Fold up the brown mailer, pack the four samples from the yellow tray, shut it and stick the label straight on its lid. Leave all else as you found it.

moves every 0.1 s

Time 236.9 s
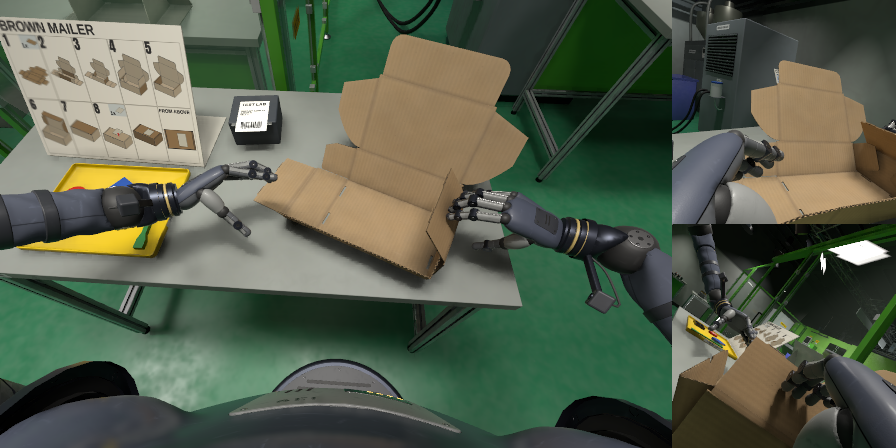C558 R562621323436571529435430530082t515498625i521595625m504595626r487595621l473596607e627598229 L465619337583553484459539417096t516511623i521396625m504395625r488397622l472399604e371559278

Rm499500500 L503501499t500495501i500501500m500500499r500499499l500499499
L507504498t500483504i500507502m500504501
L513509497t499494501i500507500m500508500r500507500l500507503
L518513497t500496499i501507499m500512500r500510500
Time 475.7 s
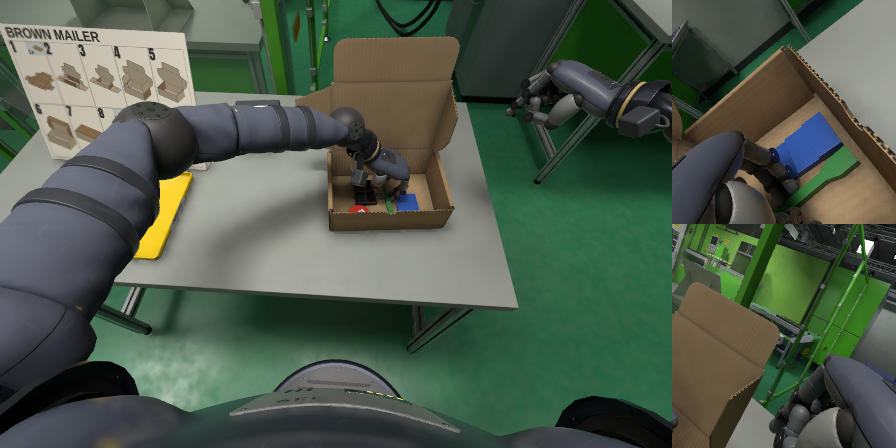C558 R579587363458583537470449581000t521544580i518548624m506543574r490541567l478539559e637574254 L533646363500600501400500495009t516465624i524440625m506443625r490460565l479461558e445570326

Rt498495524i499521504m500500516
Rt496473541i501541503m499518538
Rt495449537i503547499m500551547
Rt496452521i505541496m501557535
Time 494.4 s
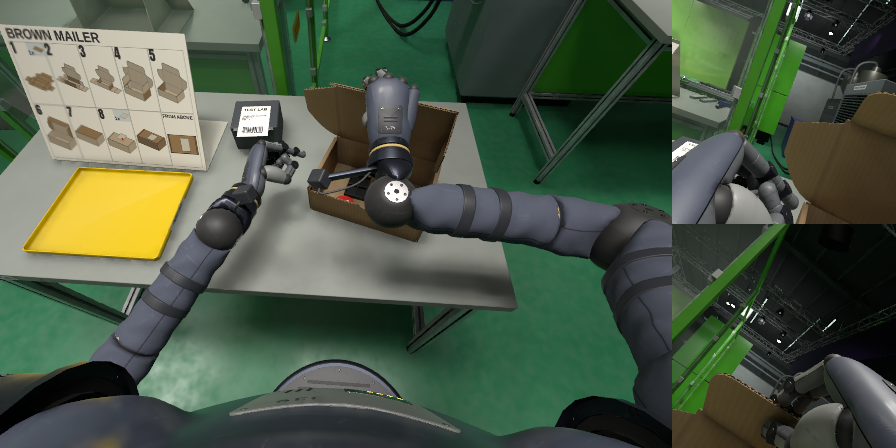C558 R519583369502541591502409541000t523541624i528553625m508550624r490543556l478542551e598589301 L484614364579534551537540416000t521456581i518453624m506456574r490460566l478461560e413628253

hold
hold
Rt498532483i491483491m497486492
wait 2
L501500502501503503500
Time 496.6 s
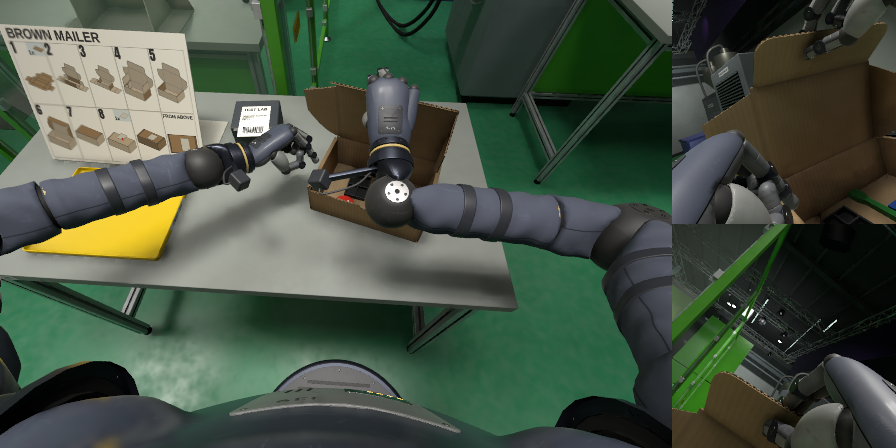C558 R519583369502541591501409541000t523543623i520554625m506551624r490543556l478542551e598589301 L490621367568572515453558434000t521456581i518453624m506456574r490460566l478461560e387579297

L504507502505512509500
L503506502503510507500
L502504502502507505500
L501502501501504503500
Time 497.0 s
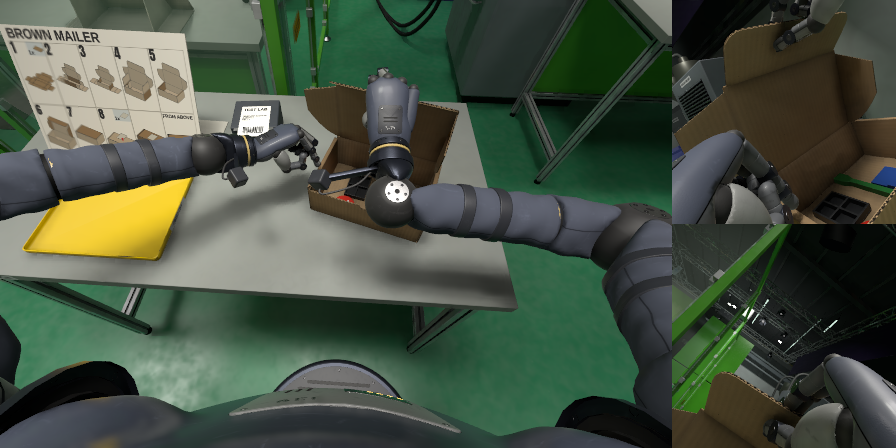C558 R519583369502541591501409541000t522543623i519554625m506551624r490543556l478542551e598589301 L491624368562578509438556445000t521456581i518453624m506456574r490460566l478461560e391570304

R501505502
Rt498529484i501485494m498482489
hold
hold
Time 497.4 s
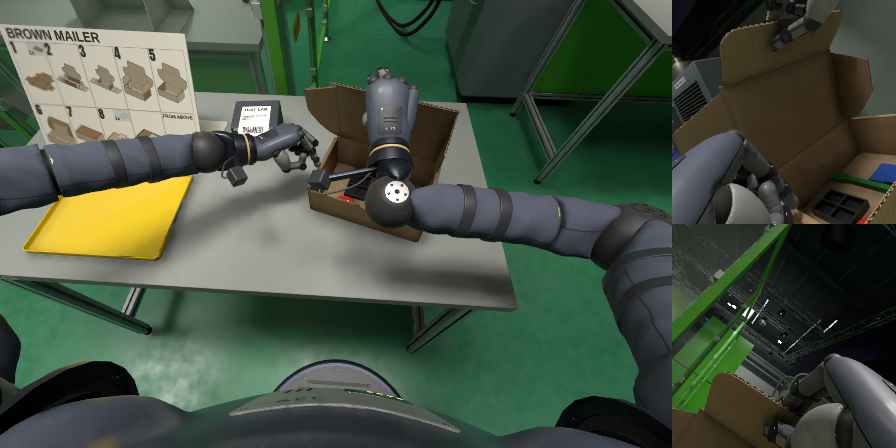C558 R519583369502541591501409541000t522543623i521554625m506551624r490543556l478542551e598589301 L491624368561579509436555446000t521456581i518453624m506456574r490460566l478461560e391570304

hold
L501501501
L501501502
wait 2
Rt497529484i499484493m498481488
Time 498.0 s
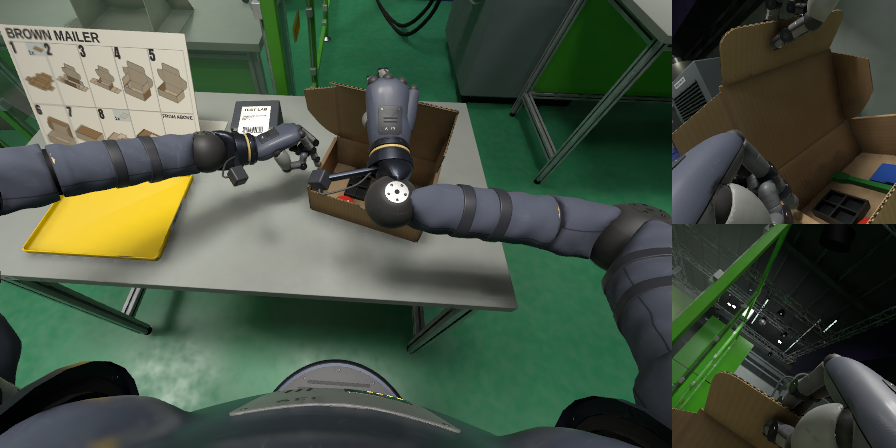C558 R519583369502541591501409541000t522543623i521554626m506551624r490543556l478542551e598589301 L491624368561579509436555446000t521456581i518453624m506456574r490460566l478461560e391570304

L500501500
L500503500
L500505501
L500505501
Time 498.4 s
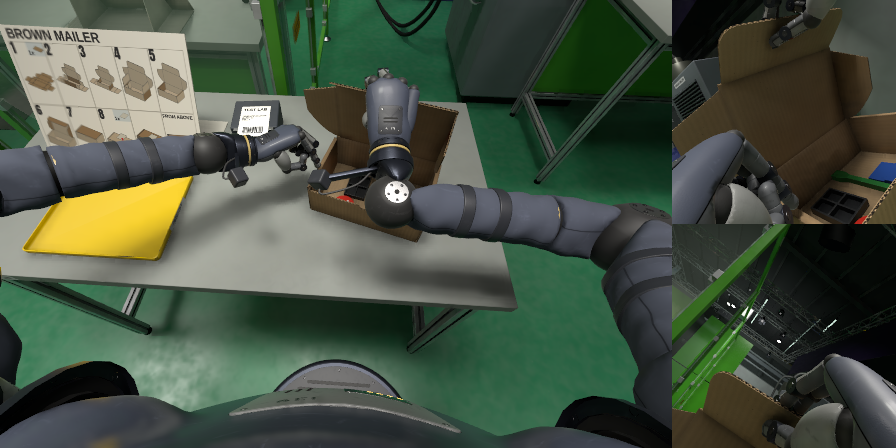C558 R519583369502541591501409541000t523542623i525554626m506551624r490543556l478542551e598589301 L491625368561579509436555446000t521456581i518453624m506456574r490460566l478461560e391570304

L501504500
L501503500
L500503501
L499503501
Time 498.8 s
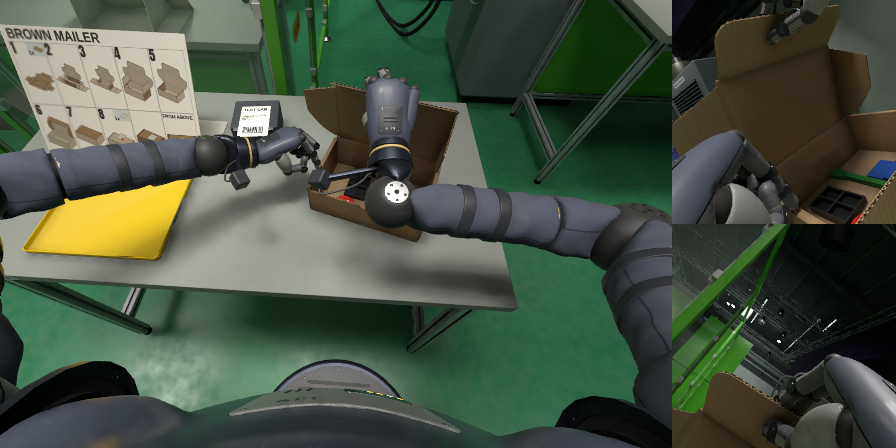C558 R519583369502541591501409541000t523542623i525554626m506551624r490543556l478542551e598589301 L491626368561579509436555446000t521456581i518453624m506456574r490460566l478461560e392571304

hold
L500502501
L500503501
L500503501i499497501
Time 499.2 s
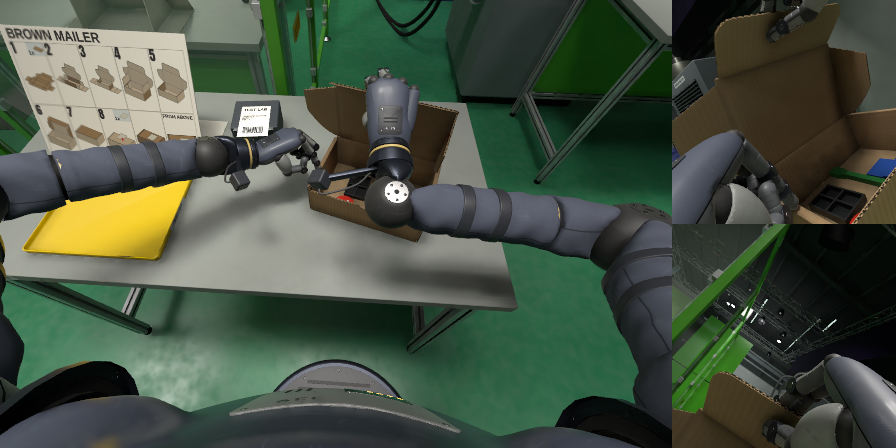C558 R519583369502541591502409541000t523542623i525554625m506551624r490543556l478542551e598589301 L491627368561579509436556446000t521456581i518453624m506456574r490460566l478461560e392572304

L500504501
L500505501
hold
hold
R500506502 L501506501
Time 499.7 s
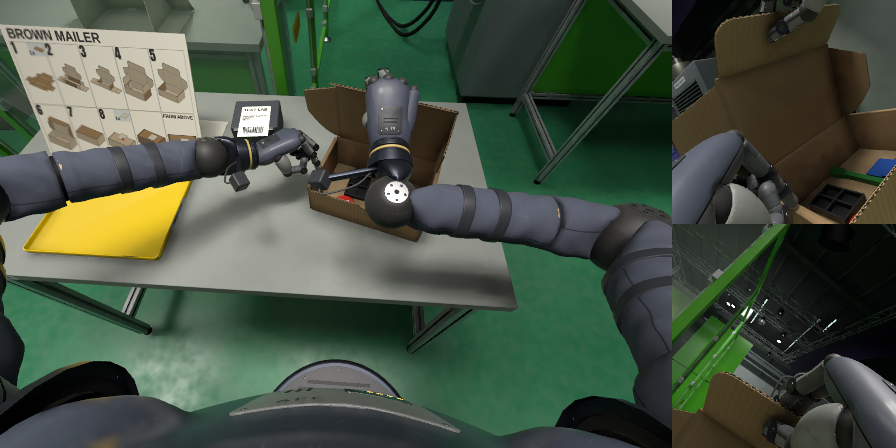C558 R519583369502541591502409541000t523542623i525554625m506551624r490543556l478542551e598589301 L491627368561578509437556447000t521456581i517451625m506456574r490460566l478461560e392572304

R499507501 L501507500
R498508500500501500500e497501502 L500508497
R497508500501501500500 L499508494
R497509500503501500500 L500507493
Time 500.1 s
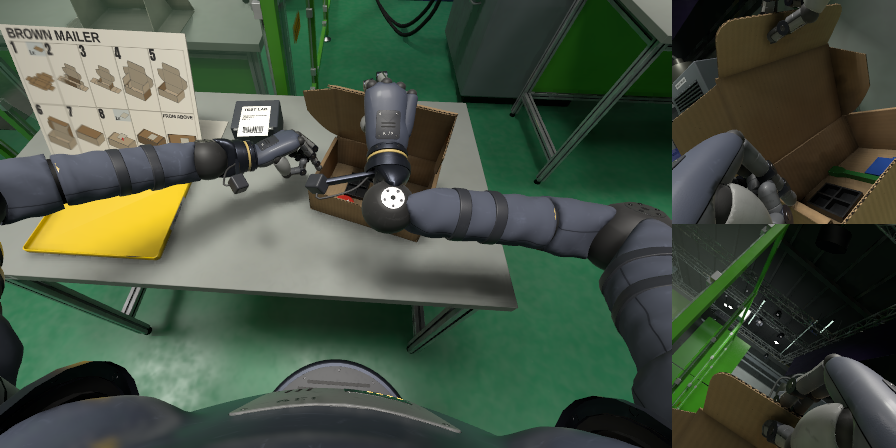C558 R518583368503539592502408539000t523542623i525554625m506551624r490543556l478542551e597589302 L490627367561578510437556446000t521456581i516447626m506456574r490460566l478461560e391573303

R497509499504501500500 L500506492i500504499
R496510499505501500500 L500506490i501506498
R496510499505501499500 L500505490
R497510500506500499500 L501504490i501509497
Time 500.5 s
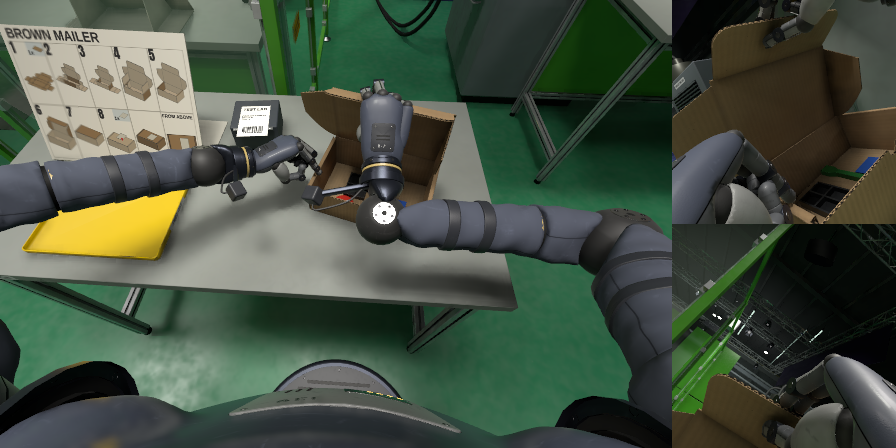C558 R517585366504531595502405531000t523542623i525554625m506551624r490543556l478542551e595592301 L490628363561579509437556446000t521456581i516447626m506456574r490460566l478461560e389574301

R498509500506501500500i495484492m498481487 L500503493i501508497
R498509500505501500500 L499502494i501509497
R498509500505501500500 L499501494i502510497
R498509500506501500500 L499500493i502510496
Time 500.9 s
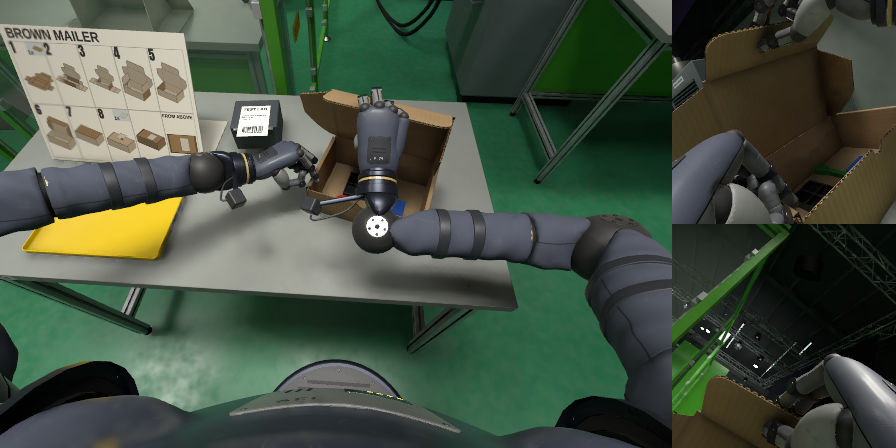C558 R516586365505522597502402522000t522541623i525553625m506551624r490543556l478542551e593595300 L490629359561579509436555446000t521456581i517453624m506456574r490460566l478461560e387574299

R498509500506501500500 L499500493i502511495
R498509500506501500500 L499500494i501506497
R499508500506501500500 L500500493i501505498
R499508500506501500500e495502502 L500501494i500503499
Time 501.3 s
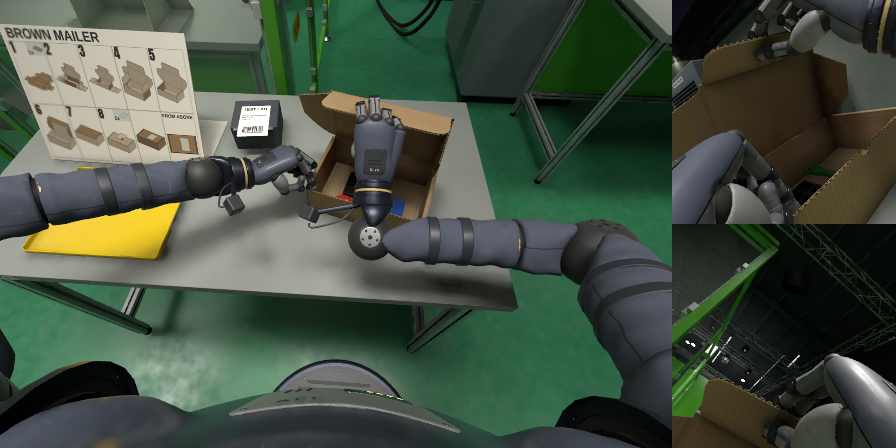C558 R516588363506512599501401512000t522541623i525553625m506551624r490543556l478542551e592597299 L490628356561579509436555446000t521456581i519460621m506456574r490460566l478461560e386574297

R499508501506501500500i495485493m498480486 L501501496i500502499
R499508502506501500500 L501501497
R498509503506500500500i497486494 Li500501499
R499509503507501500500t499530484i501488495 Li500503499
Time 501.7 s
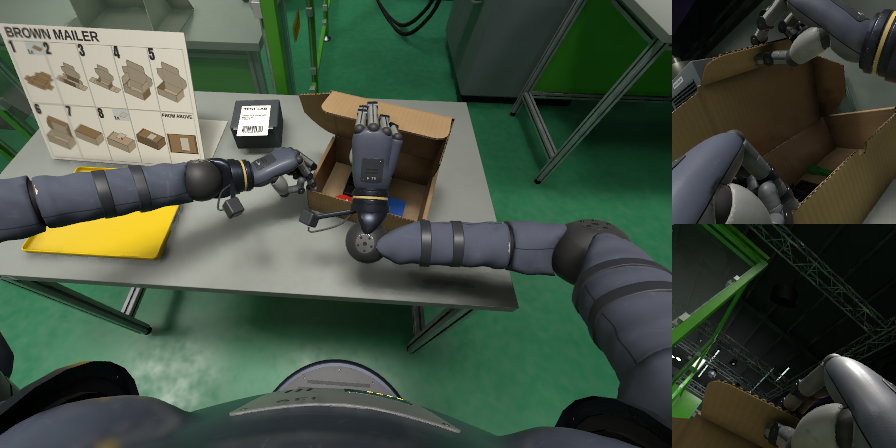C558 R515589363507502600500400502000t520542623i520553625m506552624r490543556l478542551e590598300 L490628355561579509436555446000t521456581i519458622m506456574r490460566l478461560e385575297

R499508503506501500500
R499507504i497486493m497478485
R499505503 Li500502499
hold
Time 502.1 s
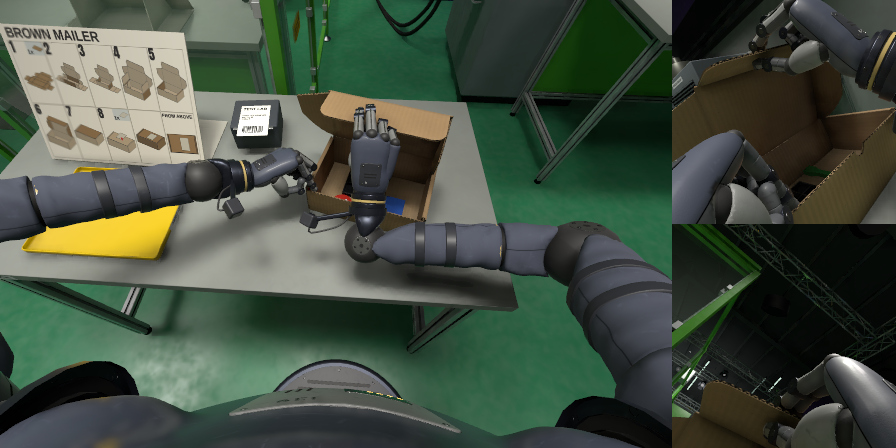C558 R515591363507496600500400496000t521541623i522553625m507553625r490543556l478542551e588599300 L490628355561579509436555446000t521456580i518457623m506456574r490460566l478461560e385575297

hold
Rt500530484i498487495m497478486
Li500501499
hold
Rm497477484 Li499500500
R500504503500501500500 Li499499500
hold
R499504503499500500500 L501503501i499498501
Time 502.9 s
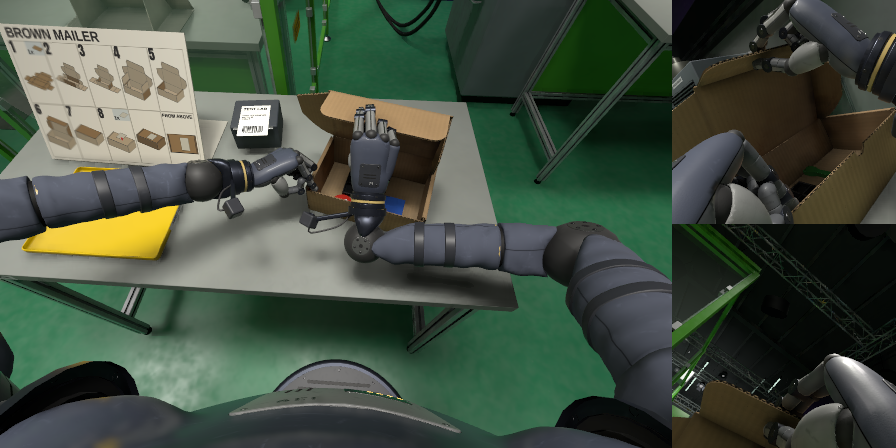C558 R515591363508495600500400495000t521541623i522553625m507553625r490543556l478542551e588599300 L490628355561579509436555446000t521457580i518456623m506456574r490460566l478461560e385575297

L503505501i499495502
R500503502 L503506500
L502506499i500498501
L501504496
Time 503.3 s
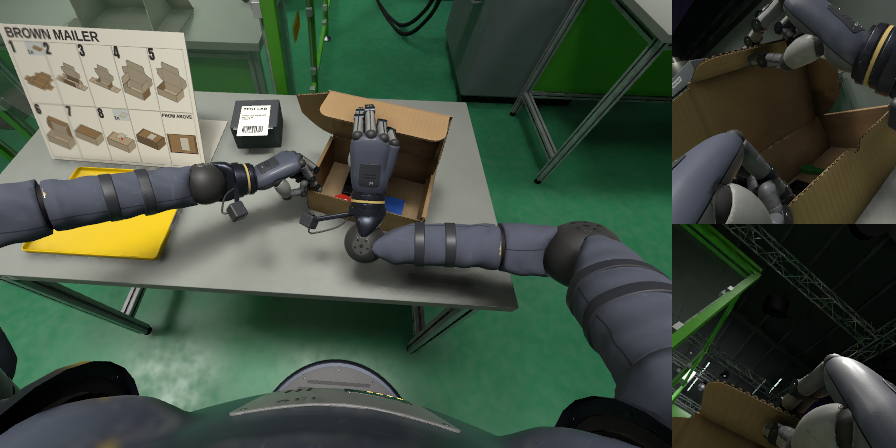C558 R515591363507496600500400496000t521541623i522553625m507553625r490543556l478542551e588599300 L492631354561579509436555446000t521456581i517452625m506456574r490460566l478461560e386577297

L500502493
R501504502500501500500 L499500492
L500500490
L501500490i500503499
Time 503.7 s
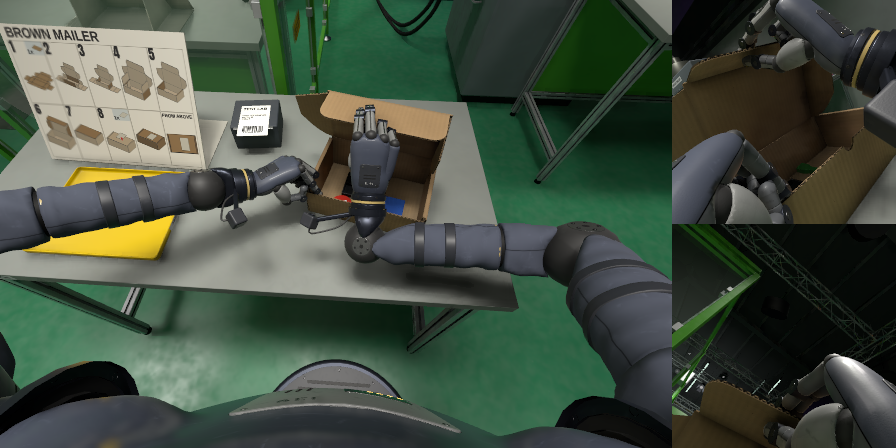C558 R515591363508495600499400495000t521541623i522553625m507553625r490543556l478542551e588599300 L491631351561579509436555446000t521456581i517450625m506456574r490460566l478461560e385578295

L501501492
R501505503 L502501493i500504499
R500505503499502501500 L502500492
R500505503 L502500492i501505498
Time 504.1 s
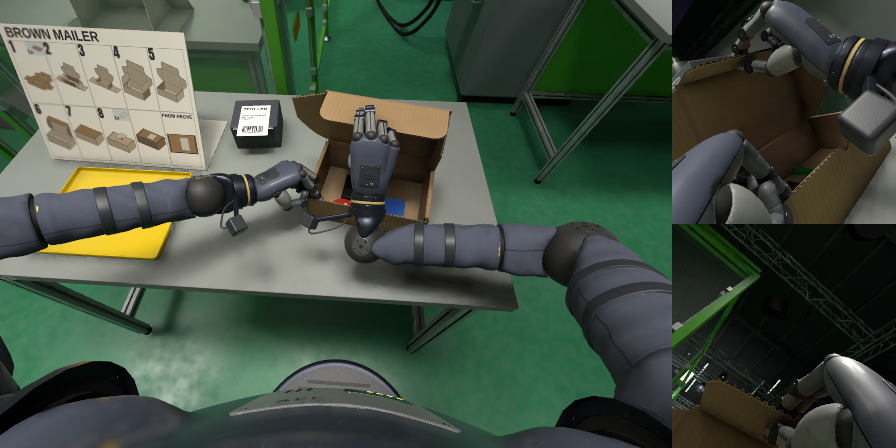C558 R515591363508495600500400495000t520541623i522553625m507553625r490543556l478542551e588599300 L492631348561579509436555446000t521456581i517450625m506456574r490460566l478461560e384579293

L501501492i501505498
R501505503500501500500t502530484i499488495m497476483 L502501492
R501505504 L502501492i500501500
R501505504 L502501492i500501500
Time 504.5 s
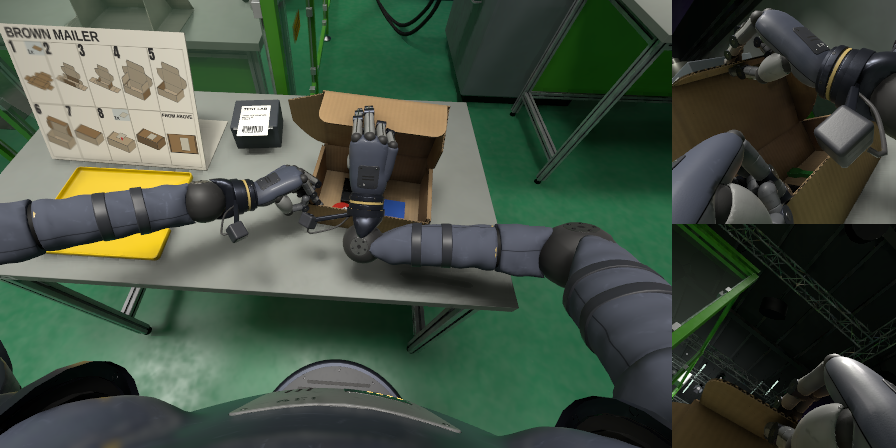C558 R514591364508494599500400494000t520541623i522553625m507553625r490543556l478542551e587599300 L493631345561579509436555446000t521456581i517454624m506456574r490460566l478461560e383580291

L502501492
R500504503
L502501497
hold
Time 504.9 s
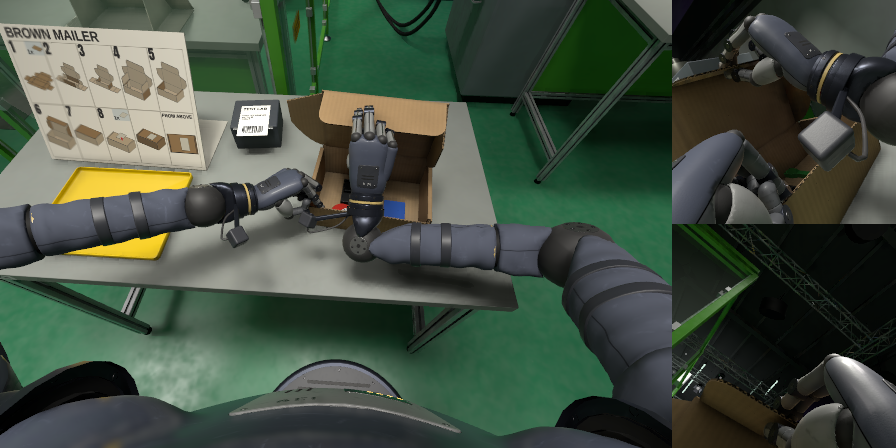C558 R514592364508494599500400494000t520541623i523553625m506553625r490543556l478542551e587599300 L493631343561579509436555446000t521456581i517451625m506456574r490460566l478461560e383580290

L501500498
R500503502498501500500
R500498502493502501500 Li500504499
R499491502487503502500
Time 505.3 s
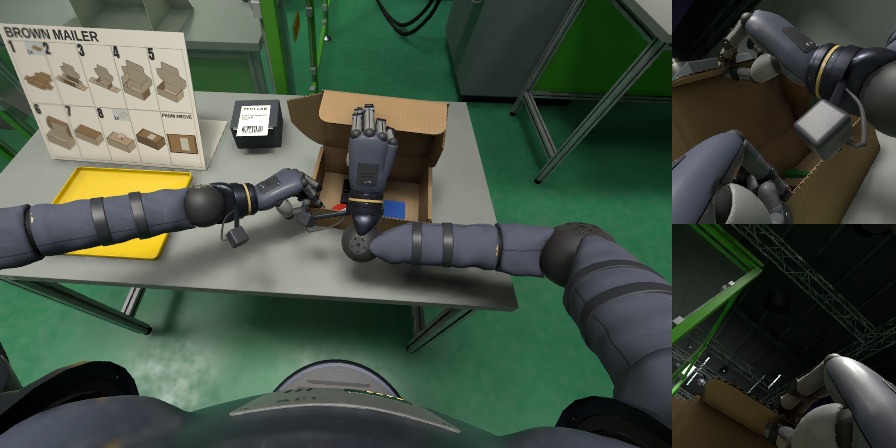C558 R514591364510500600500400500000t520541623i523553625m506553625r490543556l478542551e587599300 L493631343561579509436555446000t521456581i517452625m506456574r490460566l478461560e383580290

R499488502484503502500
R499488502483502502500e501493504
R499490503484502502500
R499490503484503502500t503530484i498487494m497476482
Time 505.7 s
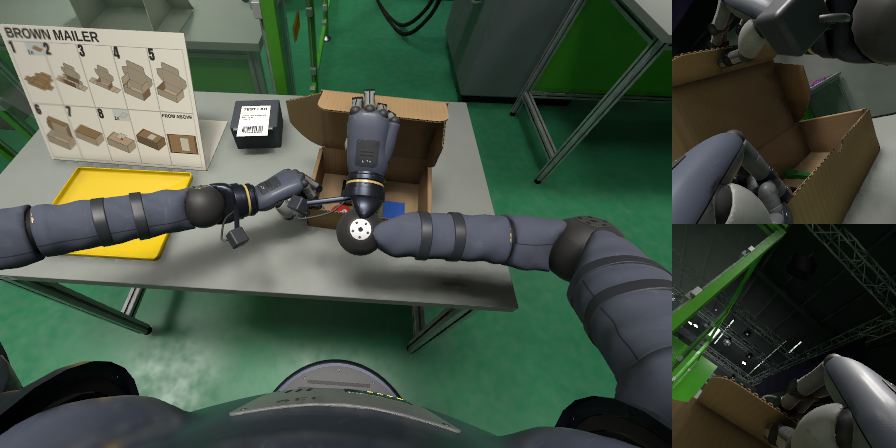C558 R514586365512524596503403524000t520541623i523553625m506553625r490543556l478542551e588597301 L493631343561579509436555446000t521456581i517454624m506456574r490460566l478461560e383580290

R498491503484503502500
R498492504484502503500 Li500501500
R499492505485502503500e493494507 Lt500500499
R499492505485502502500
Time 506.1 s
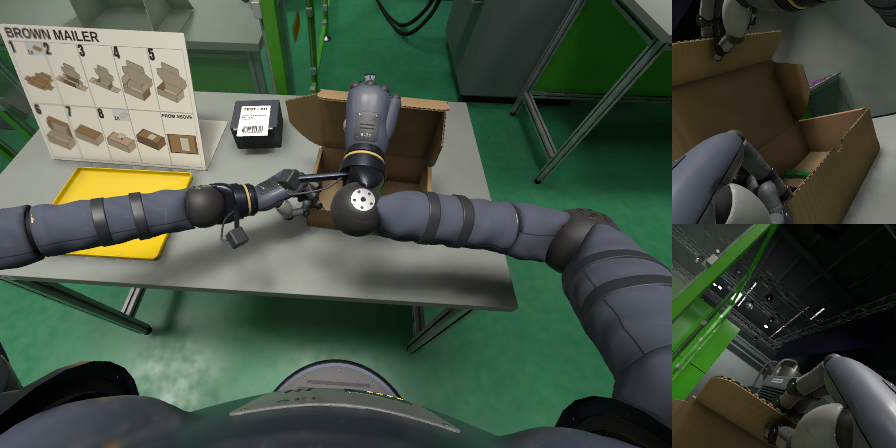C558 R514583366513546588507411545000t521541623i524553625m507553625r490543556l478542551e586595303 L493631343561579509436555446000t521456580i517454624m506456574r490460566l478461560e383580290

R499492505484502502500 Li499500500
R499492506484502503500t503525488i497489495m497480487 Li500499500
R500494505488502502500t501510496i499496498m499492496
R500495503492501501500t499499500i500501500m500501501 Li500499500
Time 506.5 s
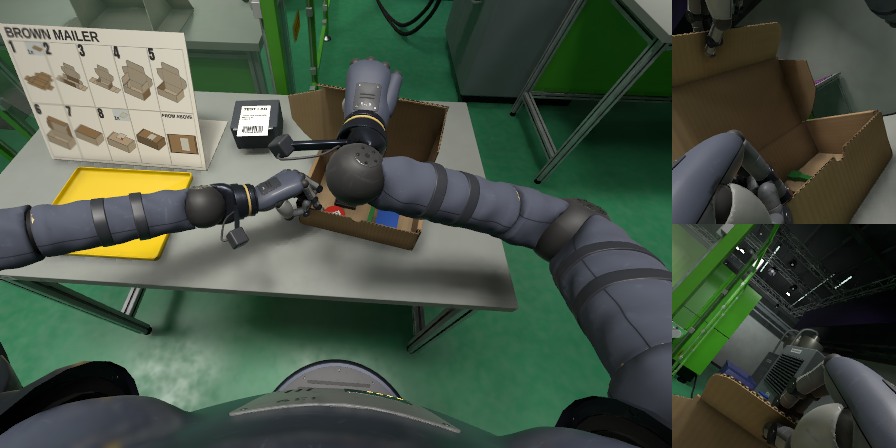C558 R514581367513563576511423562000t522540624i524553625m507552624r490543556l478542551e582593306 L493631343561579509436555446000t521456580i518454624m506456574r490460566l478461560e383580290

R500496501494501501500t499498500i500502500m500503500
R500496499495501502500t499497500i500503500m500504500
R500494496495500501500t500497500i500504500m500504500e497494504 Lt500499500
R500491492494500501500t497489500i500511500m500512500r500499502l500500502
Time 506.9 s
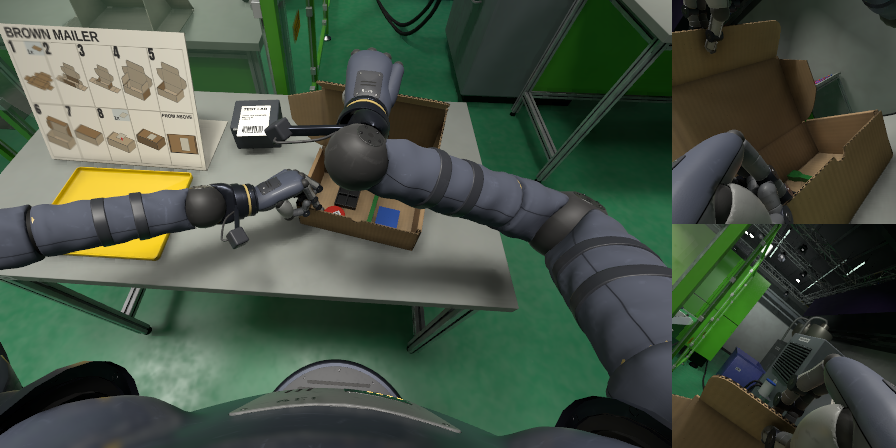C558 R513579366512570570512428569005t521537624i524557625m507557625r490543556l478542551e581591307 L493631343561579509436555446000t521456580i518455624m506456574r490460566l478461560e383580290

R501488487492500501500t496487500i500514500m500514500r500498506l501498505 Li499497501
R500486484491500502500t495489500m500512500r500499504l500498503
R500485481490500502500t497494500r500499503l501498505 Li499496501
R500487480490500501500t498497500r501498504l500500503 Li500498501
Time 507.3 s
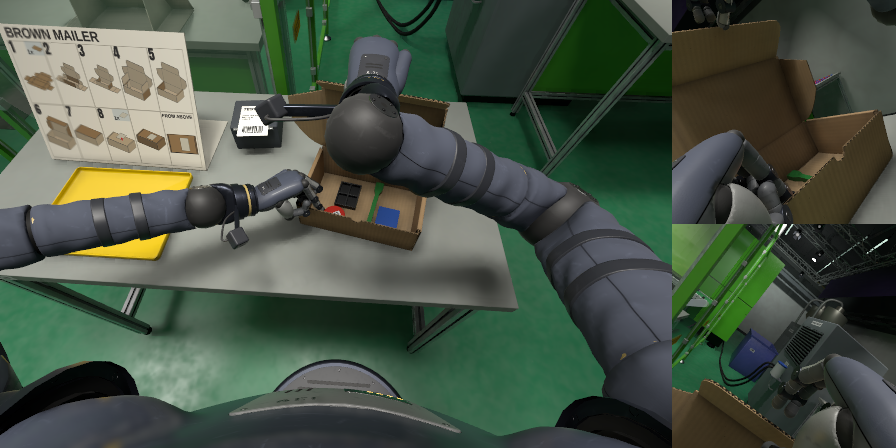C558 R513573358510579560514439578031t516524624i524570625m507570625r490541561l478540556e577589309 L493631343561579509436555446000t521456580i517453624m506456574r490460566l478461560e383580290

R500492486493500501500
Rr500499503l500500502
Rr500501503l501499502
hold
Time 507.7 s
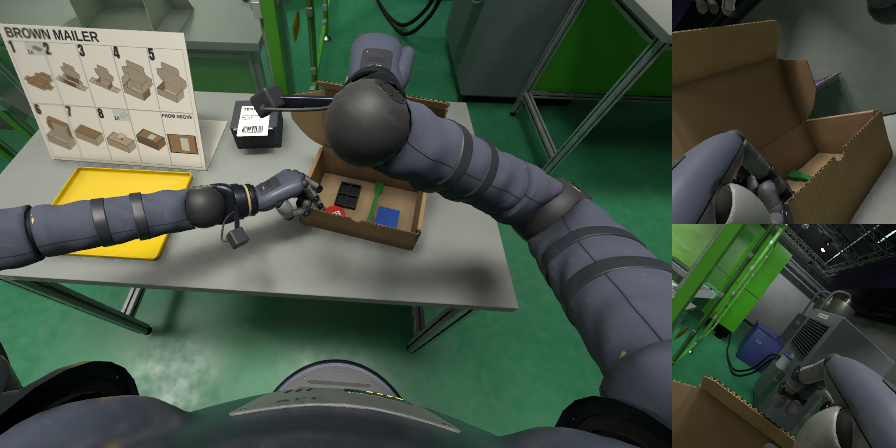C558 R513572356509582557514443581032t516523624i524570625m507570625r490540565l479539559e575588310 L493631343561579509436555446000t521456580i517452625m506456574r490460566l478461560e383580290

Li500501500
R500499500
hold
R500499501
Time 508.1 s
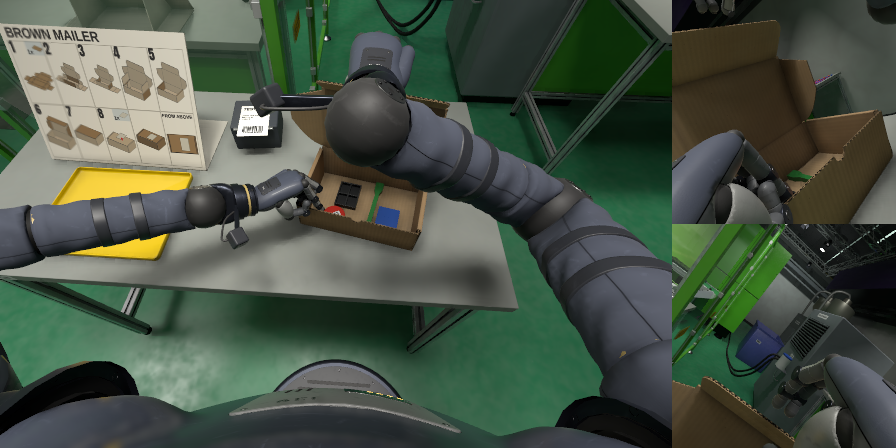C558 R513572356509582557514443581032t516523624i524570625m507570625r491540566l479539559e575588310 L493631343561579509436555446000t521456580i518453624m506456574r490460566l478461560e383580290

hold
hold
hold
Re505490504
Re512475508
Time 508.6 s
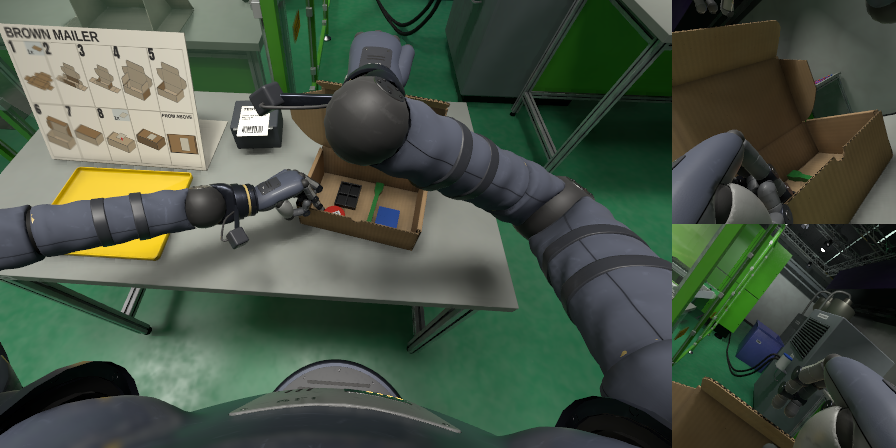C558 R513572356509582557514442581032t516523624i524570625m507570625r491540566l479539559e576586311 L493631343561579509436555446000t521456580i518453624m506456574r490460566l478461560e383580290

R500500500e516464510
Re516460509
Re514460507
Re511459505
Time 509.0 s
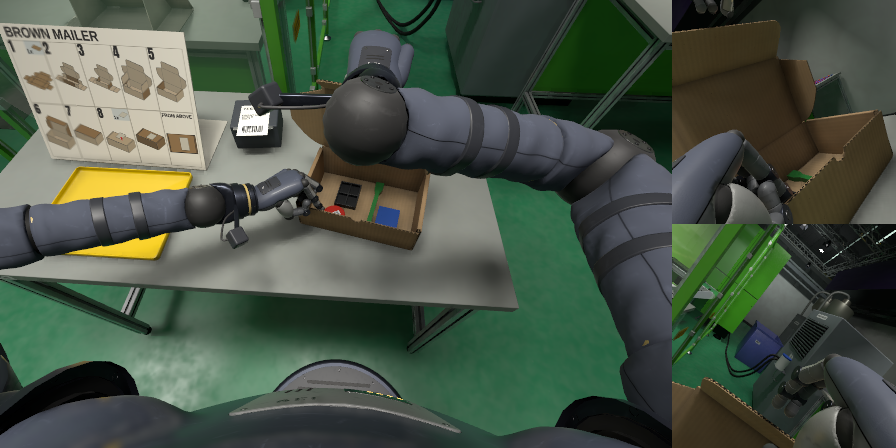C558 R513572356510582557514442580032t516523624i524570625m507570625r491540566l479539559e582569315 L493631343561579509436555446000t521456580i518453624m506456574r490460566l478461560e383580290

Re509459503
Re507456502
Re505456500
Re502457498
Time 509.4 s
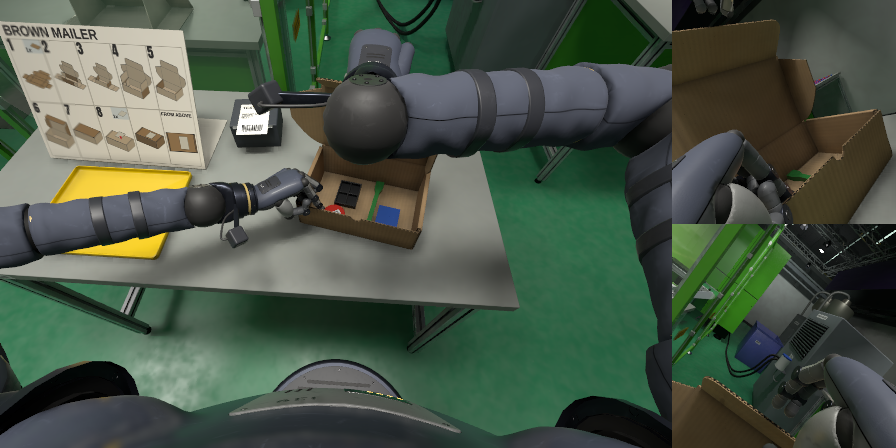C558 R513571356510582557514442580032t516523624i524570625m507570625r491540566l479539559e585550316 L493630343561579509436555446000t521456580i518453624m506456574r490460566l478461560e383580290

Re499455496
Re497456494
Re494456493
Re491456491
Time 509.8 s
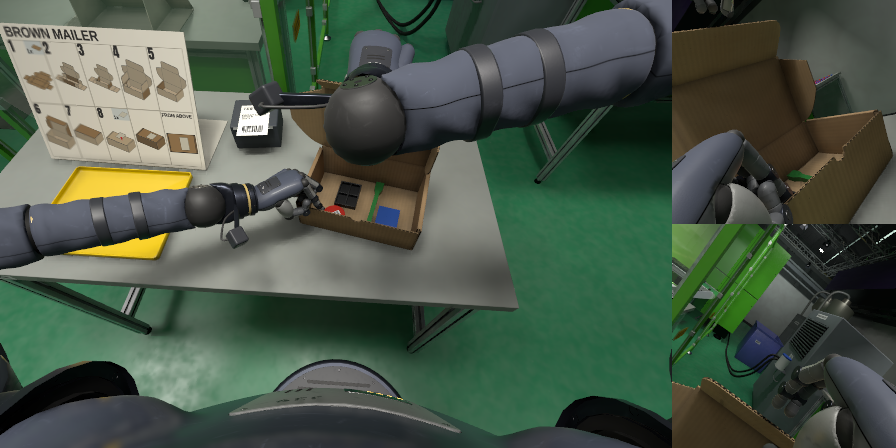C558 R513572356510582557514442580032t516523624i524570625m507570625r491540566l479539559e584532314 L493631343561579509436555446000t521456580i518453624m506456574r490460566l478461560e383580290

Re488456488
R500502495498501500500e488464488 L500495501
R501505488496501501500e492480493 L499487502
R501511480493502501500 L495480505500498498500
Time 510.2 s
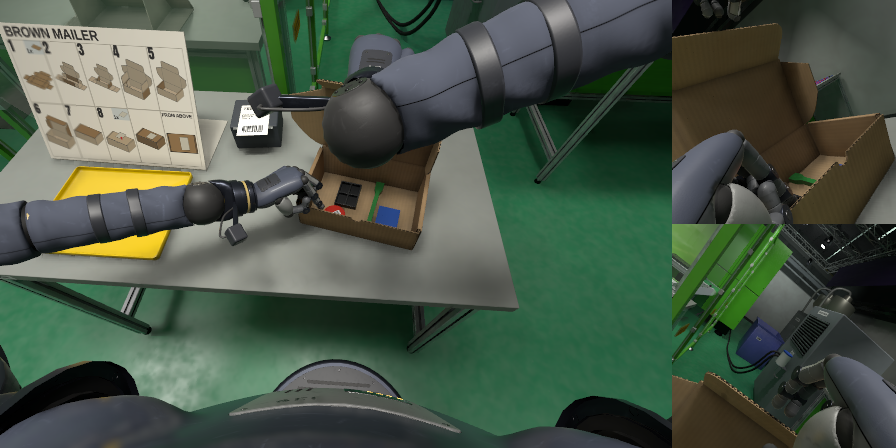C558 R513572355510583555515444581032t516523624i524570625m507570625r491540566l479539559e580517309 L493629343561579509436555446000t521456580i518453624m506456574r490460566l478461560e383578291

R502518473489503501500 L488476509499495495500
R502525471488503502500 L481478512497494492500
R503530475488502502500e500513506 L476482515497493490500
R505533480488502502500 L477488518496493489500
